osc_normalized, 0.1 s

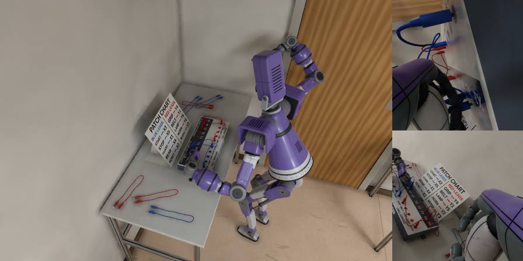R 290 -378 419, 16 21 -96, 58 77 27, 10, tips 17 29 106, 18 65 108, 6 43 74, -10 40 66. L 442 298 77, 87 -29 -41, 31 95 0, 0, tips 16 -36 106, 19 -56 109, 6 -45 63, -10 -43 56. Base. Camera -306 1232 1466, 42 -57 -70, -81 -59 -1

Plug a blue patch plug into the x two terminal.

[0.000, 0.000, 0.000, 0.000, 0.000, 0.000, 0.78, 0.000, 0.000, 0.000, 0.000, 0.000, 0.000, 0.000, 0.000, 0.000, 0.000, 0.000, 0.000, -0.002, 0.001, -0.023, 0.000, 0.000, 0.000, 1.00, 0.000, 0.000, 0.000, 0.003, 0.004, -0.006, 0.000, 0.000, 0.000, 0.000, 0.000, 0.000, 0.000, 0.000, 0.000]
